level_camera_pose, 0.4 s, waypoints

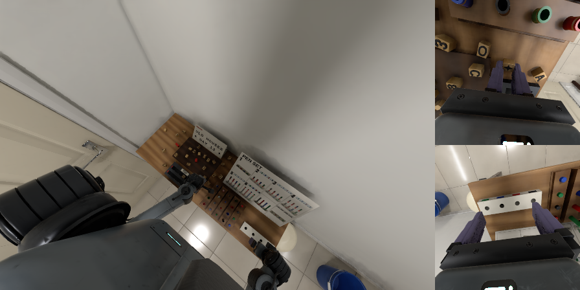R 207 831 -212, 0 100 0, -80 0 60, 94. L -110 947 90, 0 100 0, -61 0 -79, 21. Base. Head 37 69. Camera 970, 0 93 36, 100 0 0
R552708197500600500420500560094 L473737272500600500439500421021 B500500500 E500500

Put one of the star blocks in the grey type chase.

L471731272500600500439500421012
